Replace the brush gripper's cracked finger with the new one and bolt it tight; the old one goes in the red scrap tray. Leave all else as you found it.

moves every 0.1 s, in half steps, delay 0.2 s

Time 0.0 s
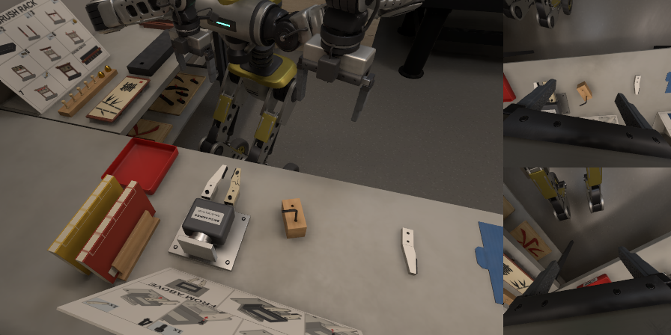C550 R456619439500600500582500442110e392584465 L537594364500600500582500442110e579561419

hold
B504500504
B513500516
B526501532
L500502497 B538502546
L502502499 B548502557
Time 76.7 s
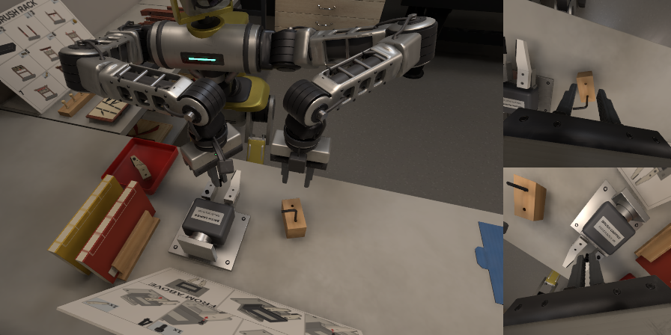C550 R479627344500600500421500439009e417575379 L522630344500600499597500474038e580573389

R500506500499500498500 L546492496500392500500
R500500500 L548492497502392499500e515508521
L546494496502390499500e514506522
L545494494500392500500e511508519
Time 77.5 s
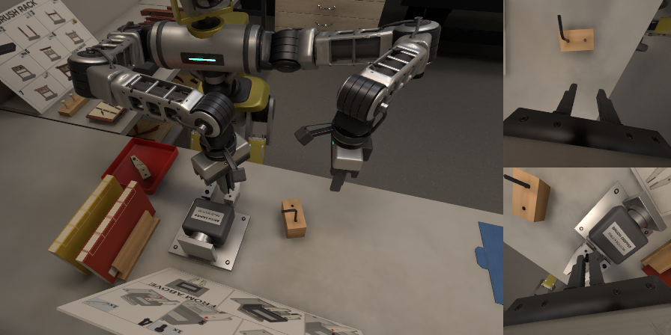C550 R483634344500600500424500435009e419578378 L544626342499600500508500600038e588580399

L514498499502462499500
L507498500502480499500
L503500500500494500500
L500500500
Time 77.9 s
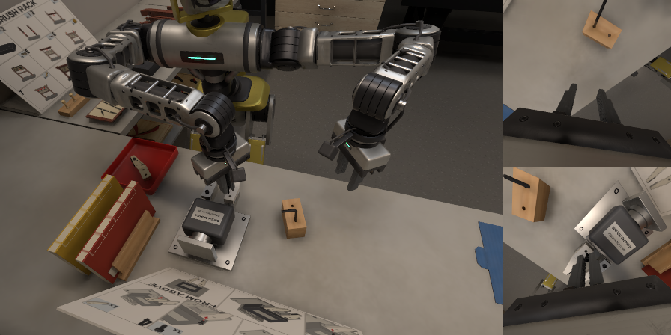C550 R483634344500600500424500435009e419578378 L549625342499600500464499593038e589582400

hold
R500500500500498500500
R500504500500488500500
R503510500500478500500
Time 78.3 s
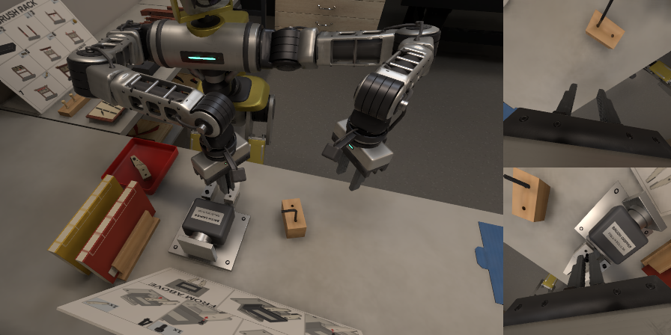C550 R483634344500600500424500435009e419578378 L549625342499600500462499592038e589583400

R503512500501472502500
R503510500500474500500
R502510499500484500500
R502512499
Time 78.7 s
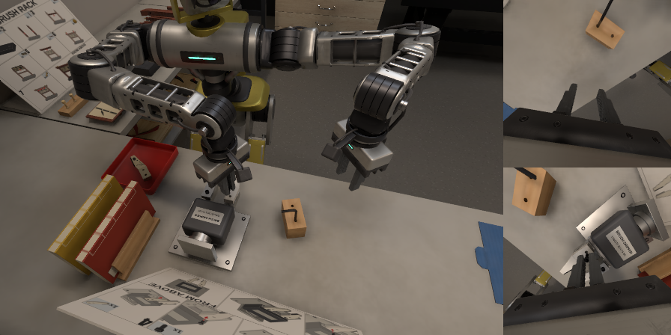C550 R483635344500600500434500425009e419579377 L549625342499600500462499592038e589583400

R500512500
R500510500
R499510498
R500512500
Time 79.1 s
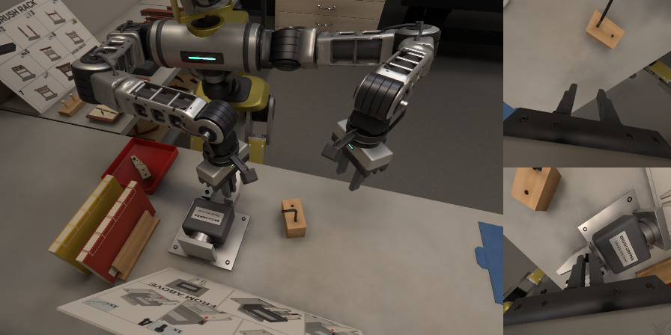C550 R483638344500600500440500420009e419581377 L549625342499600500462499592038e589583400

R500512500
R500512497
R500510497
R500510500
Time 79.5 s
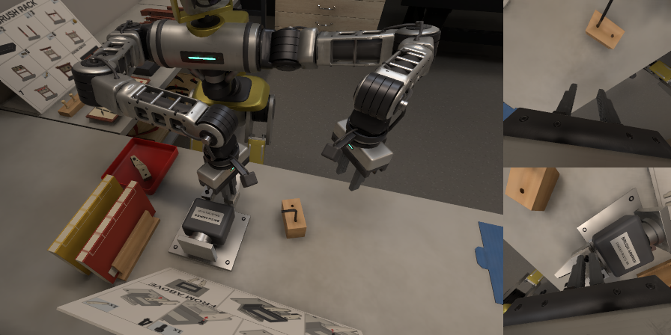C550 R483640344500600500440500420009e419582377 L549625342499600500462499592038e589583400

R500506503
hold
hold
R500502500500550500500e502492503
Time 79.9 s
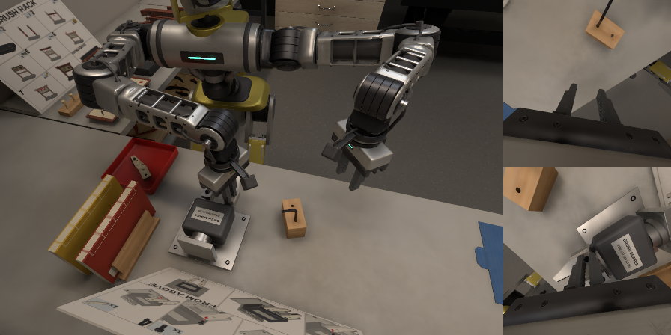C550 R483642344500600500440500420008e419583377 L549625342499600500462499592038e589582400

R500502500500600500500e504486505
R500502500500616500500e502486503
R500502500500618500500e502488503
R500502500500618500500e502488503
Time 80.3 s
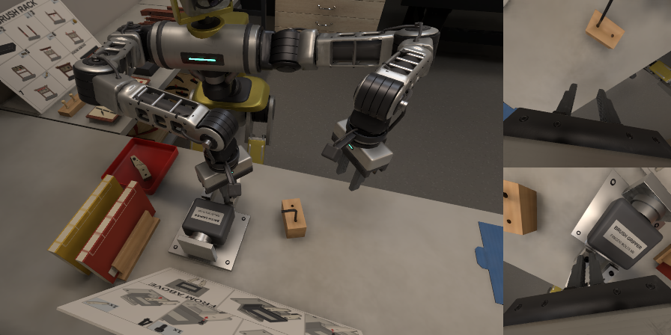C550 R483642344500600500410500457008e420582377 L549625342499600500462499592038e589583400

R500502500500618500500e502486503
R501502502500618500500e504486505
R501502502500618500500e506486505
R501502502500618500500e506486505
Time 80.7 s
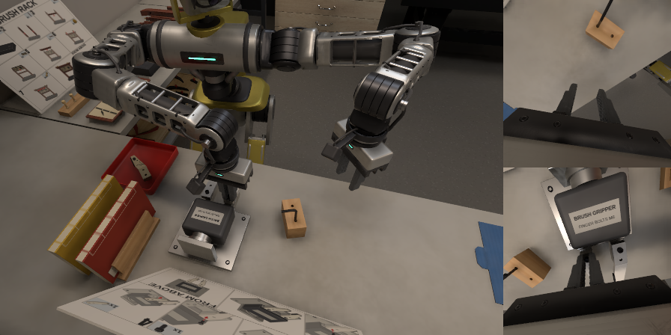C550 R483642344500600500410500544008e420579378 L549625342499600500462499592038e589583400

R500502500500618500500e506484505
R500502500500618500500e506482505
R500502500500618500500e508482507
R500502500500618500500e508484507
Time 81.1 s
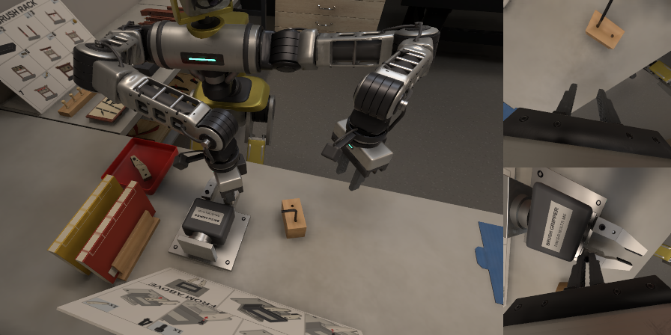C550 R483642343500600500468500595008e421575379 L549625342499600500462499592038e589583400

R500502500500618500500e510484507
R500502500500618500500e512482509
R500502500500618500500e512482509
R500502500500618500500e504494502
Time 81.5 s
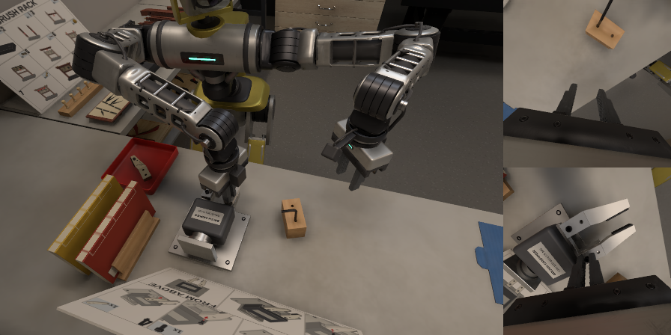C550 R483642343500600500563500578008e423571380 L549625342499600500462499592038e589583400

R500502500500616500500
R499502498500618500500e499502498
R499502498500618500500e500502500
R499502498500618500500e500502500
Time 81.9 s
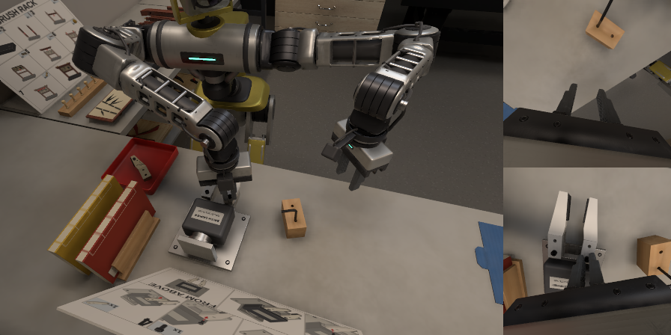C550 R483642344500600500600500500008e425569382 L549625342499600500462499592038e589583400

R499502498500618500500e499504498
R499502498500618500500e499502498
R500502500500618500500e505492504
R500502500500618500500e512484509 L500500500
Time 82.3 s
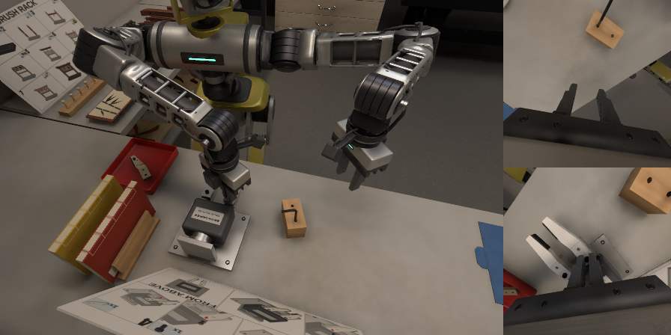C550 R483642344500600500562500422009e424570382 L549625342499600500462499592038e589583400

R500502500500610500500e514482509
R500502500500568500500
R500502500500524500500
hold
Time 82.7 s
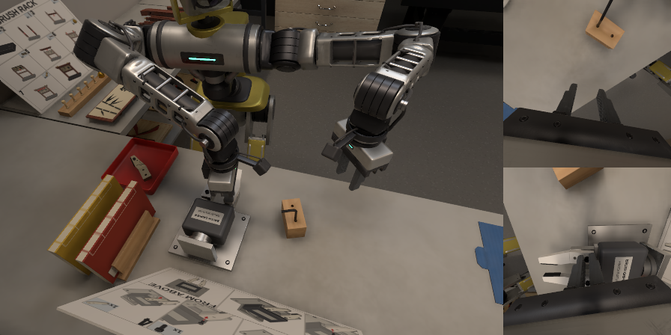C550 R483642344500600500485500401008e426567383 L549625342499600500462499592038e589583400

hold
R500502500500498500514
R500502500500498500507
hold
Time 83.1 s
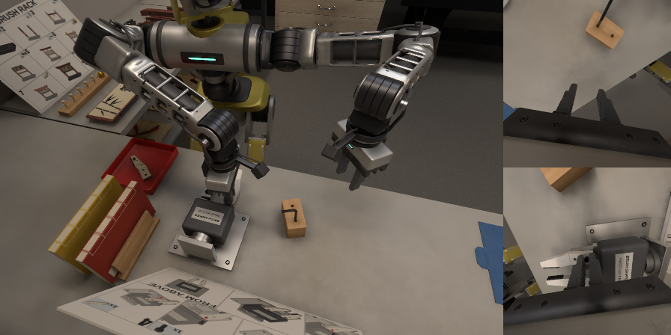C550 R483642344500600500480500402008e427566383 L549625342499600500462499592038e589583400

R500500500
R500498500500492500500
R500498500500450500500
R500500500500406500500e488516491
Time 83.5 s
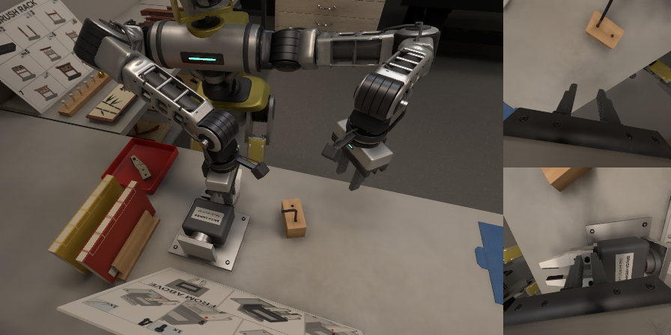C550 R483643344500600500481500402015e427566383 L549625342499600500462499592038e589583400

R500500500500386500500e488518491
R500498500500382500500e488518491
R500498500500382500500e490520490
R500500500500382500500e490520490
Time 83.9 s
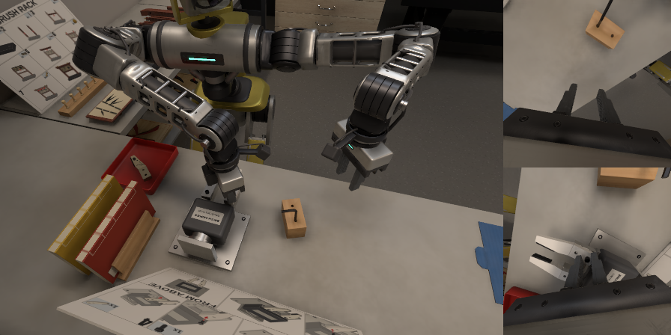C550 R483642344500600500549500413015e425569382 L549625342499600500462499592038e589583400

R500500500500382500500e491518492
R500500500500382500500e492518493
R500500500500382500500e492518493
R502500499500382500500e495518494
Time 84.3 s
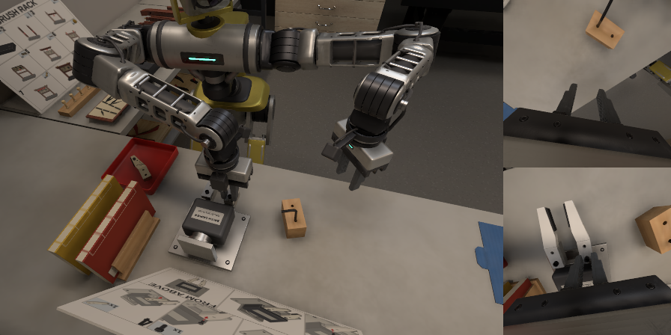C550 R483642343500600500596500473015e422573380 L549625342499600500462499592038e589583400

R500500500500382500500e495516494
R500500500500382500500e494516495
R500500500500382500500e495514496
R500500500500384500500e498514497
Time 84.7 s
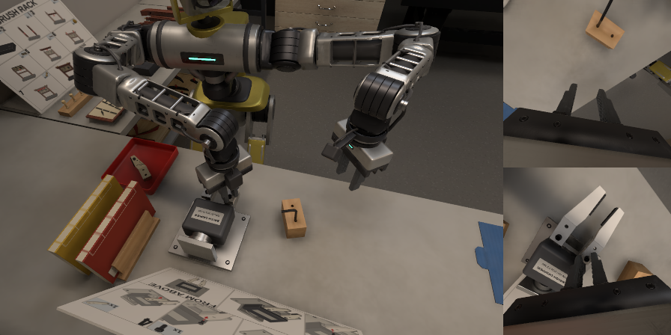C550 R483642343500600500574500567015e421577378 L549625342499600500462499592038e589583400

R500500500500384500500e496514495
R499500498500382500500e496514495
R499502498498382501500e498512497
R500500500500382500500e499512498
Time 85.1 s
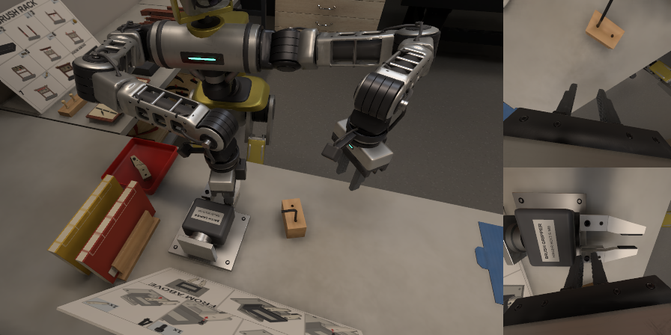C550 R483642343500600500494500600015e420580377 L549625342499600500462499592038e589583400

R501500502500382500500e499512498
R500500500500382500500e498512497
R500500500500382500500e498510497
R500498500499382498500e496508498
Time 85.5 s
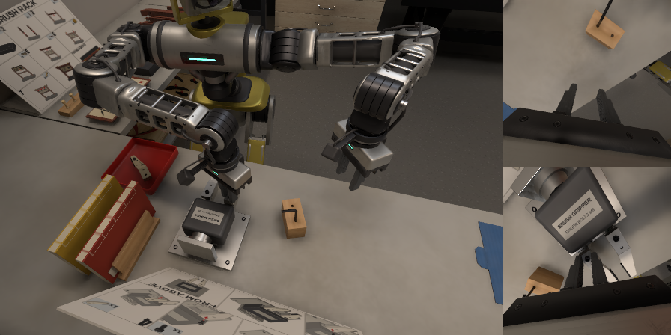C550 R483642344500600500418500558015e419583377 L549625342499600500462499592038e589583400

R500500500500382500500e497510500
R500498500500382500500e500508500
R501500502500382500500e500506500
R500500500500390500500e499506498
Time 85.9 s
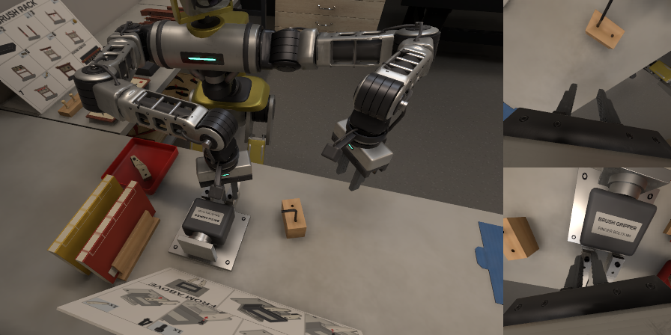C550 R483642344500600500404500472015e419585376 L549625342499600500462499592038e589583400

R500500500500432500500
R500500500500476500500
hold
hold
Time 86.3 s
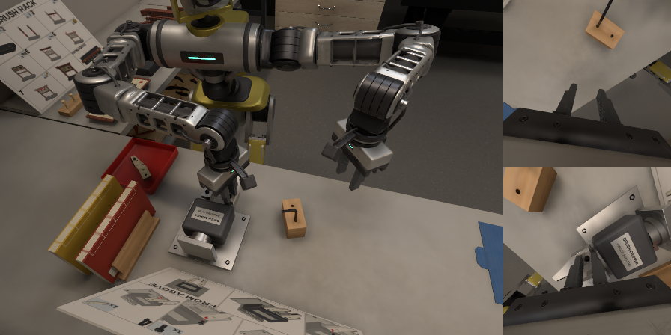C550 R483642344500600500439500420015e419586376 L549625342499600500462499592038e589582400

R500500500500502500491
hold
R500500500500500500500
hold
